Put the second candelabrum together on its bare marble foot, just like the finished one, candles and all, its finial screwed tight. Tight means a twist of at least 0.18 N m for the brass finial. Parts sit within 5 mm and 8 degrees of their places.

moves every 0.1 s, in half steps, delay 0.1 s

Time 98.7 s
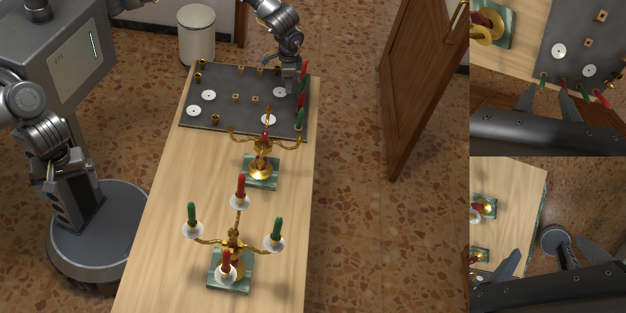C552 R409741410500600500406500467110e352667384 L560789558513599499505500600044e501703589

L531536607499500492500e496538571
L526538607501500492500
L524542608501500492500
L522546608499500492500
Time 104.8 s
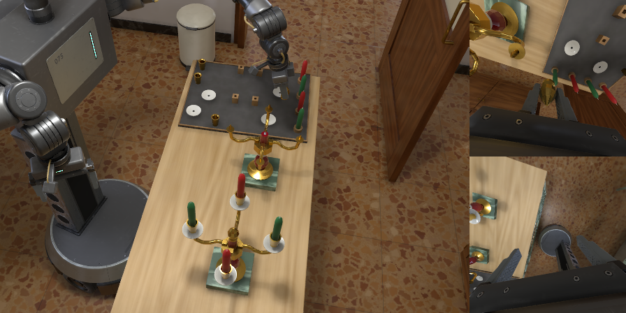C552 R409741410500600500406500467110e352667384 L554783539527596499505500600031e501702587

L460466403e488462419
L458468401e484464419
L456470401e480464416
L454478406e478472418
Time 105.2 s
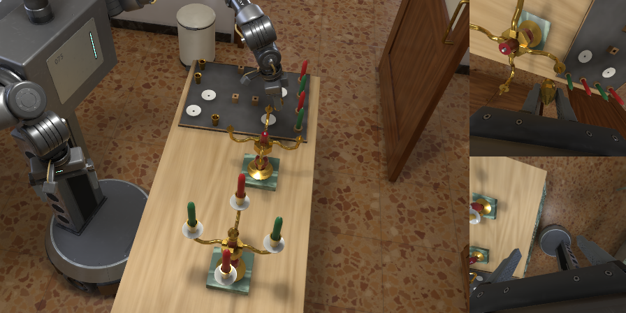C552 R409741410500600500406500467110e352667384 L545775516527596499504500600031e498693566

L455486411e479486422
L464502430e485502439
L475514453e490508459
L489514477
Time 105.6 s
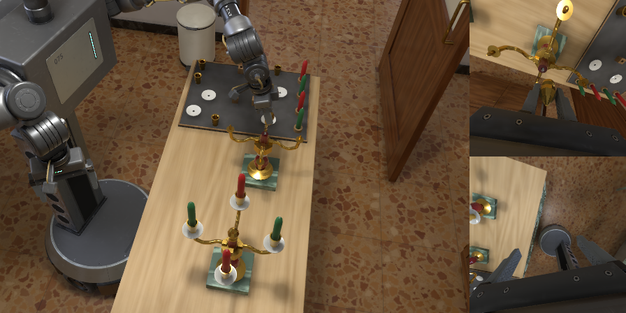C552 R409741409500600500406500467110e352667384 L537773501527596499505500600031e495691555

hold
hold
hold
hold
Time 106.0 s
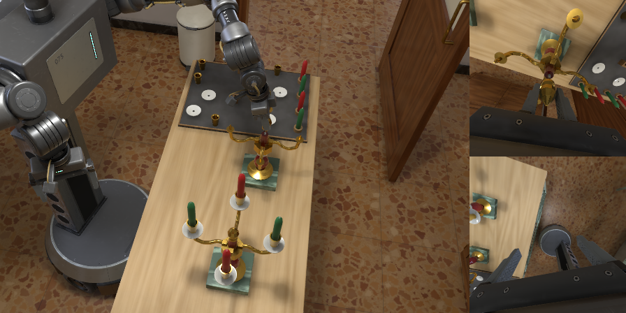C552 R409741410500600500406500467110e352667384 L536775498527596499504500600031e494692552

L498512500
L498522500
L498526500
L500520500
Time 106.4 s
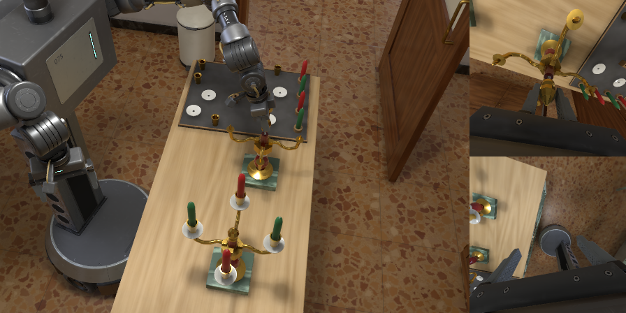C552 R409741409500600500406500467110e352667384 L536777498527596499505500600031e495693552

L500516500
L500512500
hold
hold
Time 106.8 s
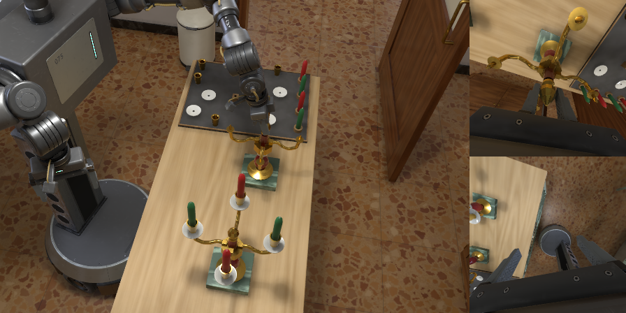C552 R409741410500600500406500467110e352667384 L536781498527596499505500600031e495696552

hold
L500502500500500500514
L500502500500500500509
hold
hold
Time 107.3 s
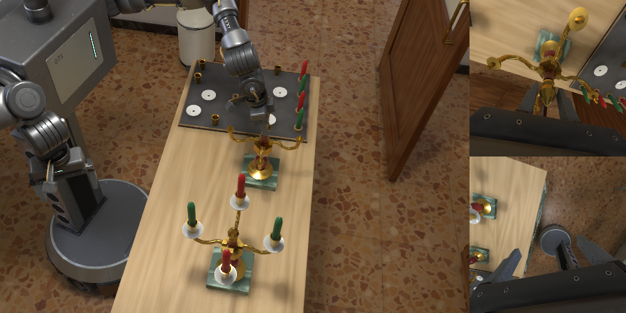C552 R409741410500600500406500467110e352667384 L536781498527596499505500600043e495696552

L500500500499500506500
L498498500500500514500
L498500500501500522500
L498500500502500528500
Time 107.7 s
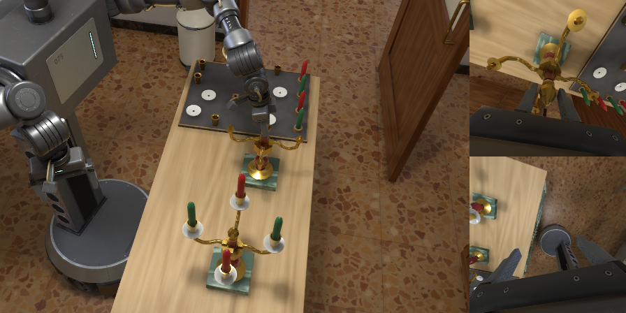C552 R409741410500600500406500467110e352667384 L536781498521598499505500600040e495696551

L498500500502500530500
L498500500502500526500
L498500498501500518500
L500500500499500510500
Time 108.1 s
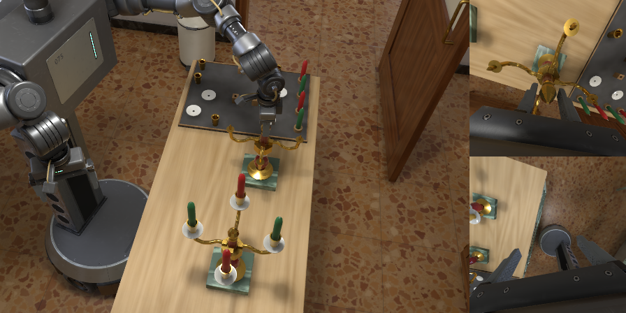C552 R409741409500600500406500467110e352667384 L535781498502600500505500600040e493700544

hold
hold
hold
L500500502500456500500e500496502
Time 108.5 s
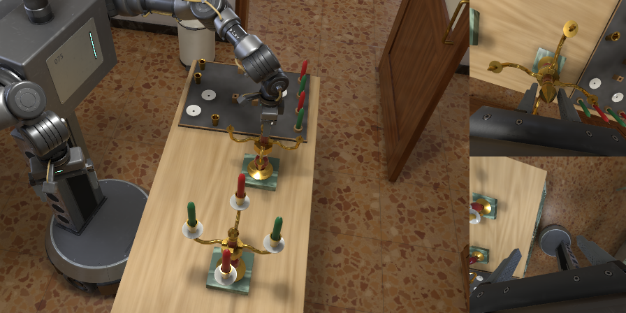C552 R409741410500600500406500467110e352667384 L535781498499600500505500600040e492701541

L500500502500410500500e500494502
L500498500500386500500
L498498500500384500500e500500498
L500500500500384500500
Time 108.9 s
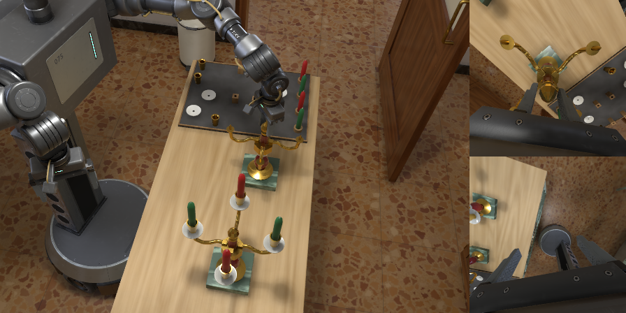C552 R409741410500600500406500467110e352667384 L535781498499600499440500580040e492701541

L500500500502384500500e498496500
L498502500500384500500
L498498500500386500500e500494500
L498500502500384500500e500496502
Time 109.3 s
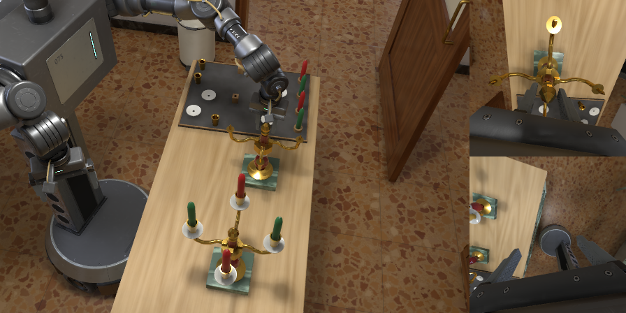C552 R409741410500600500406500467110e352667384 L535781497500600499402500521040e492701541

L500498502500384500500e500498498
L500502500500384500500e500500500
L500500500500384500500
L500500500500386500500e500500498
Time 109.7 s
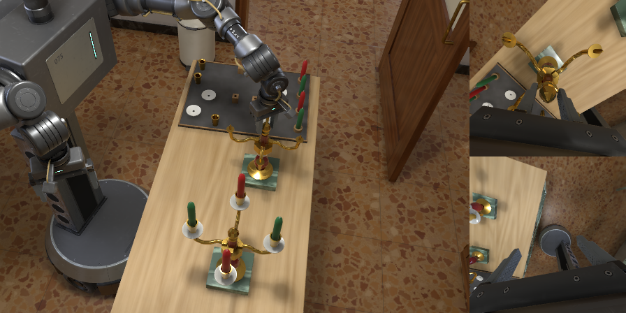C552 R409741410500600500406500467110e352667384 L535781497500600500424500435040e492701541

L500500500500392500500e500500502
L500500500500430500500
hold
L500500500500496500500
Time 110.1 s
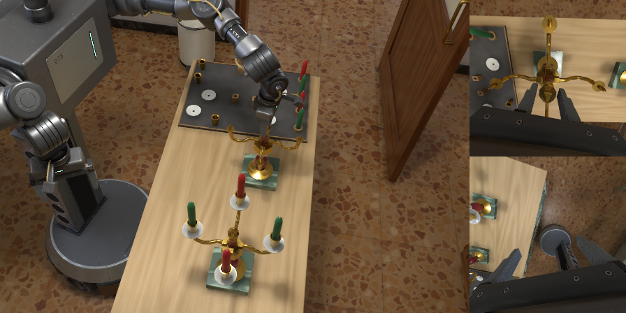C552 R409741410500600500406500467110e352667384 L535781497500600500465500406040e492701541

hold
L500500500500500500478
hold
hold
hold
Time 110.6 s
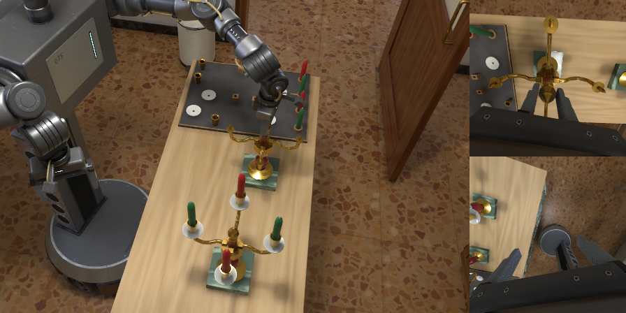C552 R409741410500600500406500467110e352667384 L535782497500600500465500406030e492701541

hold
hold
L498498500500524500500
L500498500500568500500e497480505
L500498500500602500500
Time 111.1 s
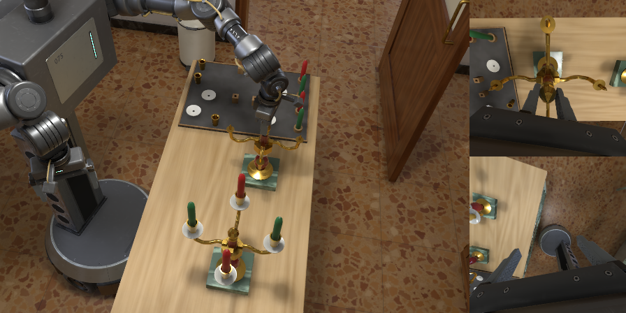C552 R409741410500600500406500467110e352667384 L535782497500600500455500411030e492701541

L498498500500614500500
L498498500500616500500e498488502
L498498500500616500500
L498498500500616500500e500500498
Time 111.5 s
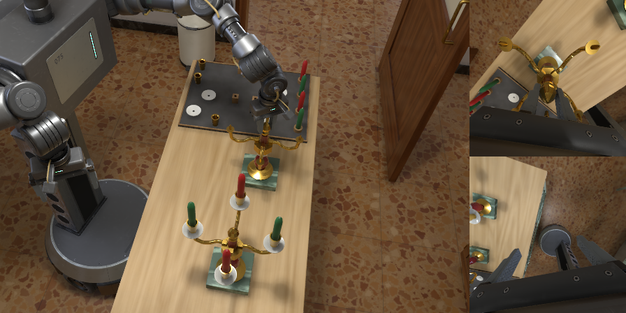C552 R409741410500600500406500467110e352667384 L535782497500600500405500469030e491697542

L500498500500616500500
L500498502500616500500e500500498
L500498502500618500500e502506500
L500498502500616500500
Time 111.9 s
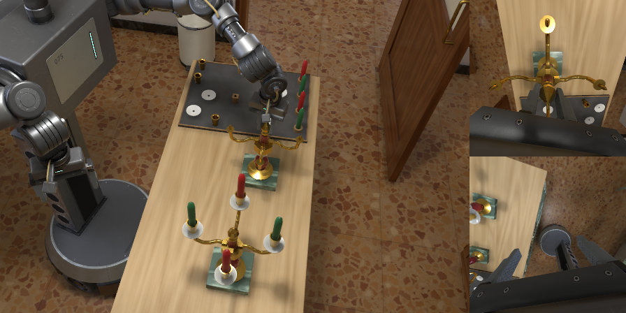C552 R409741410500600500406500467110e352667384 L535782498500600500413500549030e491696542

L500498500500616500500e500500498
L500498500500616500500e499504496
L500498500500616500500e500502498
L500498500500616500500e500502502
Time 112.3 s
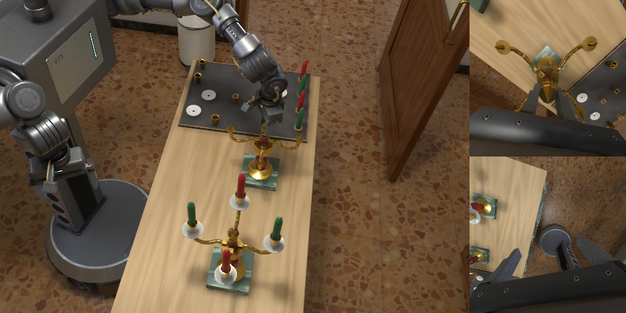C552 R409741410500600500406500467110e352667384 L535782498499600500486500599030e491697541

L500498500500616500500
L500498500500616500500e498496500
L500498500500616500500e500502502
L500498500500618500500
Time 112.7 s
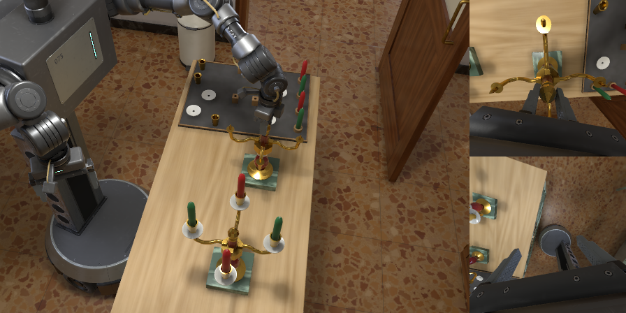C552 R409741410500600500406500467110e352667384 L535782498499600500553500585030e491697541

L500498500500616500500e498494502
L500496500500618500500e500500502
L500496500498618500500e502504502
L500496500498616500500e502502502
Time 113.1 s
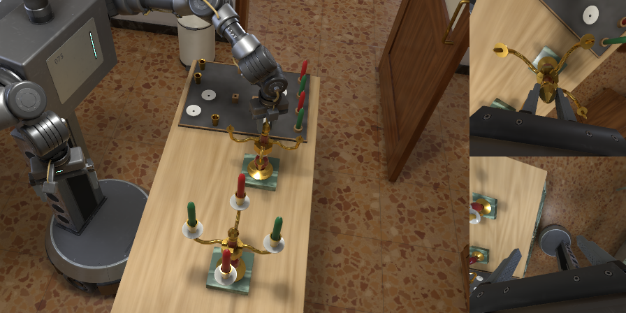C552 R409741410500600500406500467110e352667384 L535782498500600501598500519030e491697541

L500496500498616500500e500498500
L500496500500616500500
L500496500500618500500
L500498500500592500500
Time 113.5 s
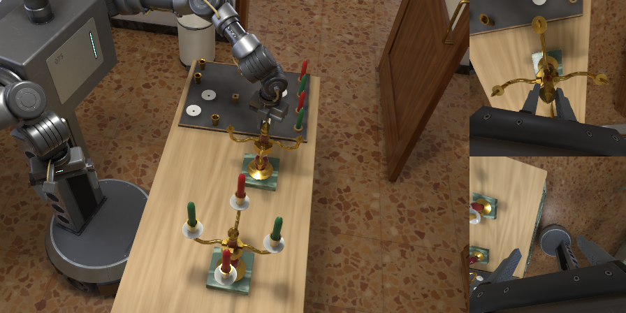C552 R409741410500600500406500467110e352667384 L535782497500600500581500441030e491696541

L498498500500548500500
hold
hold
hold
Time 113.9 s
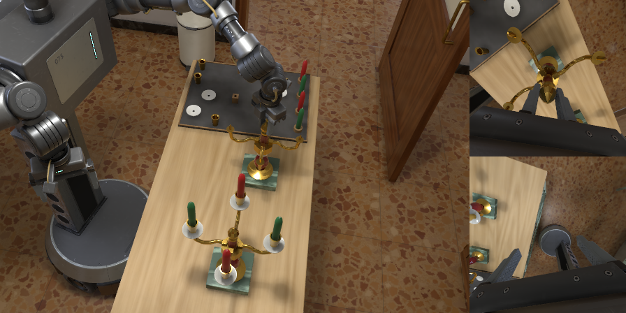C552 R409741410500600500406500467110e352667384 L535782497500600500559500419030e490693541

hold
hold
L498496500
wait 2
L496494501500500500515
L496494501500500500510
L498496500
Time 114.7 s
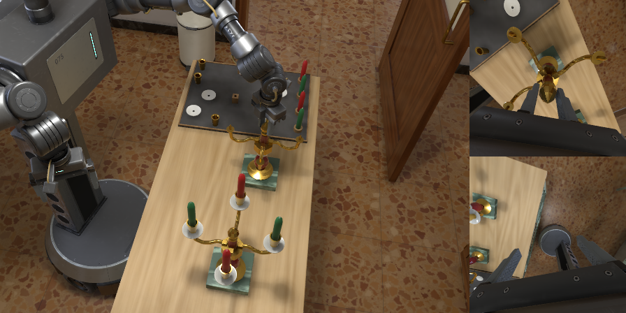C552 R409741410500600500406500467110e352667384 L535781497500600500559500419040e490693541

hold
L500502500500476500500
L500502500500436500500
L500500500500404500500e510530503
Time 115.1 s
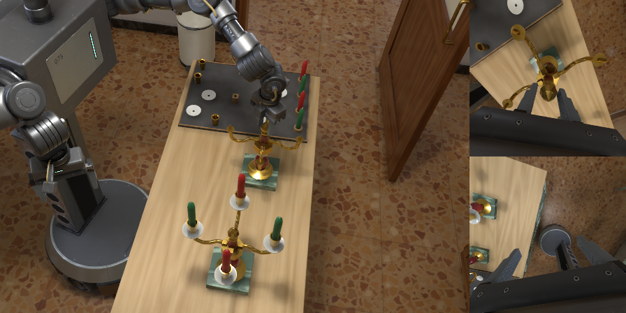C552 R409741410500600500406500467110e352667384 L535781497500600500567500426040e490693541

L500500500500392500500
L500500502500388500500
L500500500500390500500
L500500500500390500500e501512496
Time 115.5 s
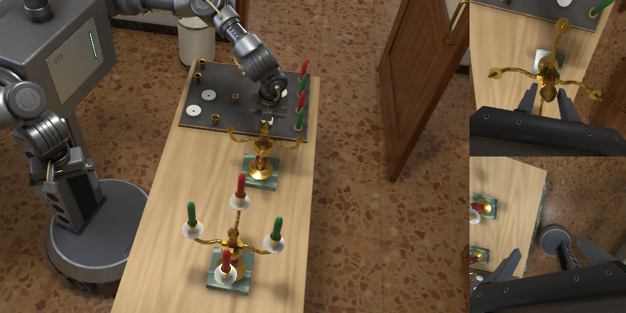C552 R409741410500600500406500467110e352667384 L535781497500600500600500501040e492700542

L500500500502390500500e497502496
L500498500502390500500e498500498
L498498500500390500500e500498500
L498500500500390500500
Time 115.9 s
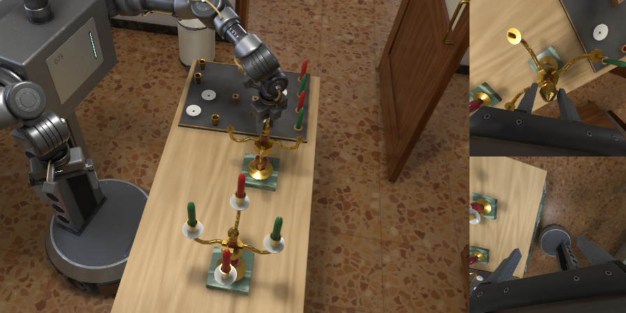C552 R409741410500600500406500467110e352667384 L535781498500600500577500564040e492700541

L500500500500388500500e500500500
L500500500500390500500e500498502
L500498500500390500500e498492500
L498498500500390500500
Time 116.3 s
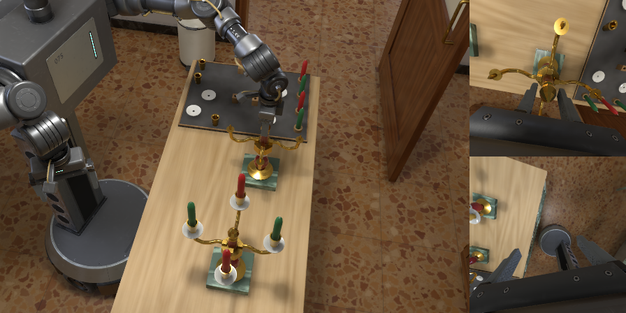C552 R409741410500600500406500467110e352667384 L535781498500600500510500599040e492700541

L500498500500388500500e500500502
L500502502500390500500e500498500
L500500502500390500500e500496500
L498502500500388500500e500500500
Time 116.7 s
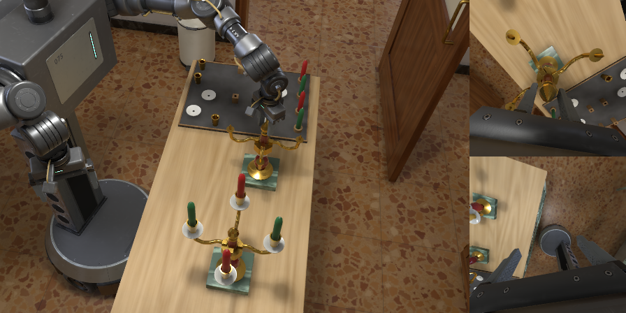C552 R409741410500600500406500467110e352667384 L535781498500600500430500571040e492700541

L500500500500390500500e500498500
L500500500500390500500e500502498
L500500500500388500500e500502500
L498502500500390500500e500502500
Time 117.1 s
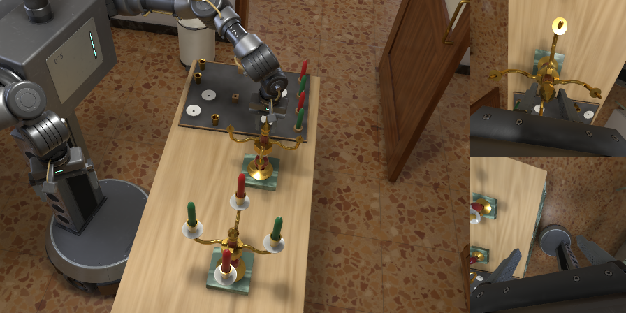C552 R409741410500600500406500467110e352667384 L535781497500600500400500502040e492700541

L498500500500390500500e500498500
L500498500500388500500e500500502
L500498502500388500500e500500500
L500500500500414500500
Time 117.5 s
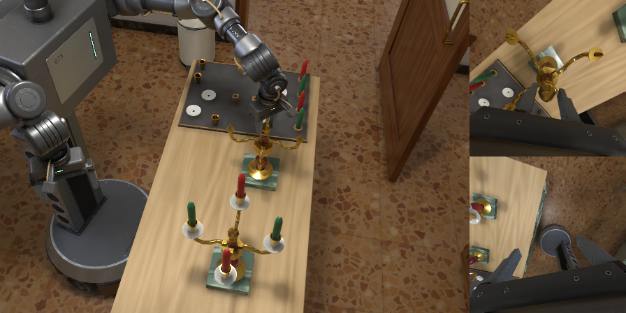C552 R409741410500600500406500467110e352667384 L535781497501600500421500438040e492700541

L500498500500454500500e498494498
hold
hold
hold
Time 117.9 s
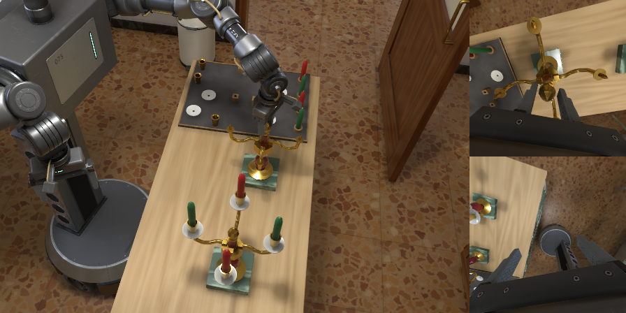C552 R409741410500600500406500467110e352667384 L535781497500600500443501418040e492700541

L500500500500500500478
hold
hold
hold
L498500498498508500500
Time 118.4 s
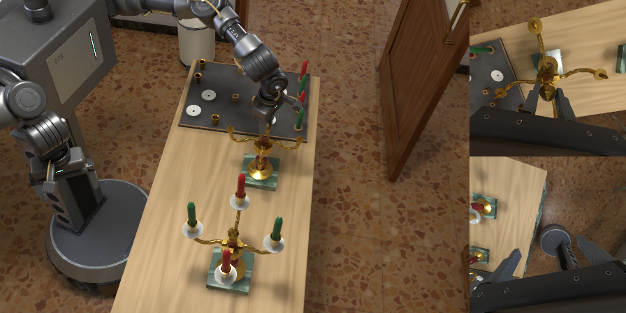C552 R409741410500600500406500467110e352667384 L535781497501600501443501418030e492700541

L498500498498546500500
L498500498500588500500
L498500500500612502500
L498502500500618502500e496486501
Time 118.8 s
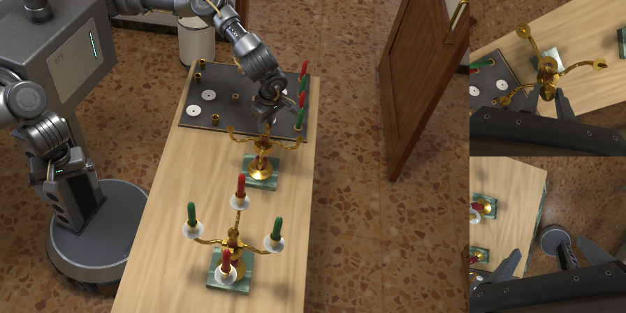C552 R409741410500600500406500467110e352667384 L535781498501600500422501438029e492698542

L498502500500618502500e498494500
L498502500500616502500e500502500
L498500500500616500500e502504500
L498500500500616500500
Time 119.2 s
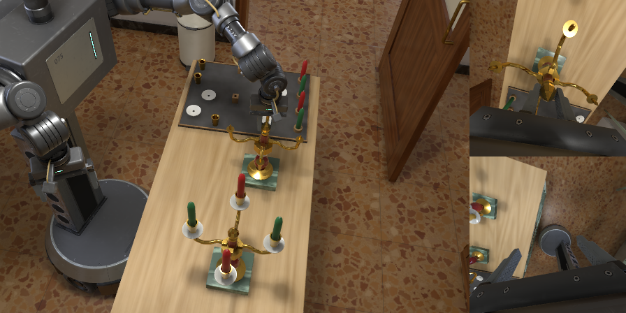C552 R409741410500600500406500467110e352667384 L535781498500600500403500525029e491696542

L496500499500616502500e498498498
L496500499500616500500e499502496
L496500499500616500500e502508498
L496500499500616500500e502506498
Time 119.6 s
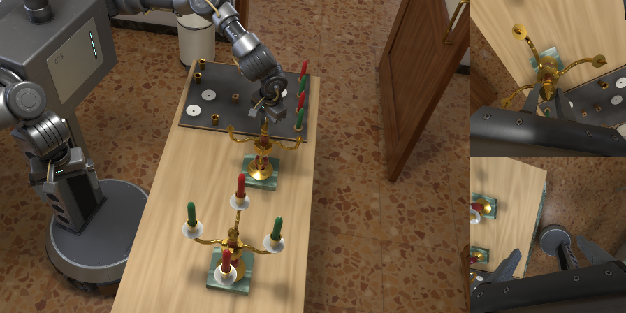C552 R409741410500600500406500467110e352667384 L535781498500600499452500588029e491696542

L496500499500614500500
L496500499500616500500e500500498
L496500499500616500500
L496500501500616500500e500500498
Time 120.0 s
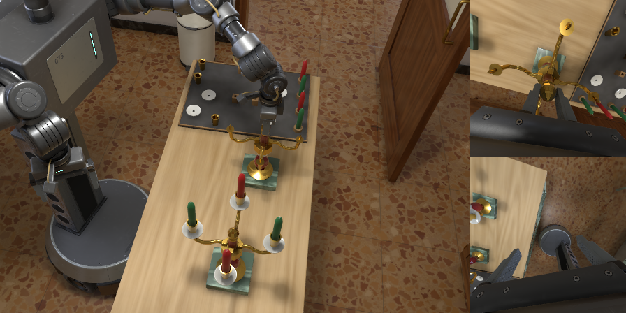C552 R409741410500600500406500467110e352667384 L535781498500600500530500595029e491696542

L496500501500618500500e502506498
L496500501500616500500e502506498
L496500501500616500500e502506498
L496500501500616500500
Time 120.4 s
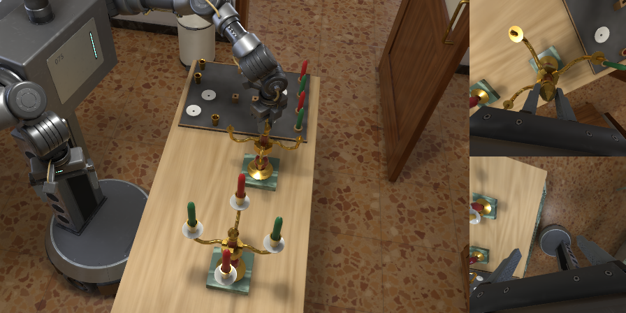C552 R409741410500600500406500467110e352667384 L536781498500600500590500543029e491697542

L498500500500618500500e500500498
L498500500500616500500e500502500
L498500500500616500500
L498500500500616500500e496488503
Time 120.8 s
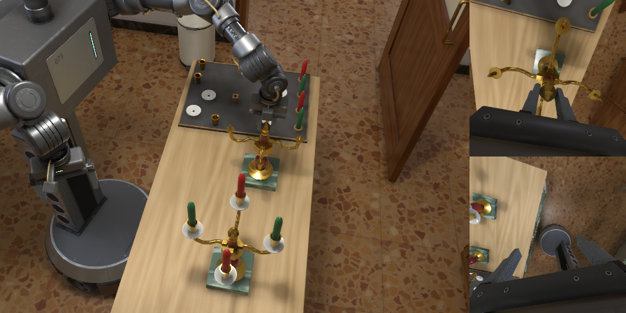C552 R409741410500600500406500467110e352667384 L535781497500600500593500464029e491696541

L498500500500616500500
L496500501500610500500
L496500501500572500500
hold
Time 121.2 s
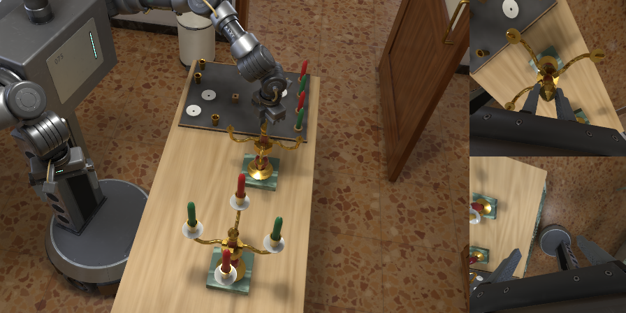C552 R409741410500600500406500467110e352667384 L535781497500600500541500409029e490692541

hold
L498500500500500500500
hold
hold
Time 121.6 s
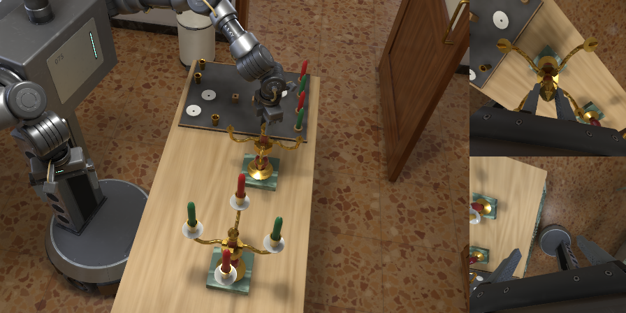C552 R409741410500600500406500467110e352667384 L535781497500600500536500407029e490692541

L498500500500498500515
L496500501500498500510
hold
hold
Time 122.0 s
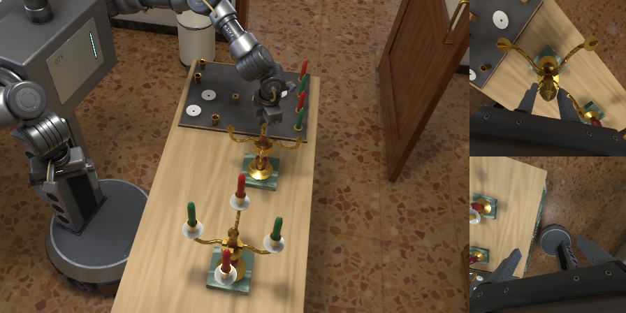C552 R409741410500600500406500467110e352667384 L535781497500600500536500407044e490692541

L502498502500474500500
L502498502500432500500
L502500500500400500500
L502502500500386500500
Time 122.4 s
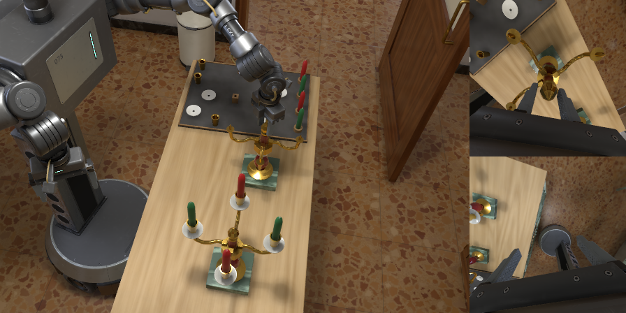C552 R409741410500600500406500467110e352667384 L535781497500600500569500428039e490694542

L502500500500384500500
L500500502500384500500
L498498502500386500500
L498500502500384500500
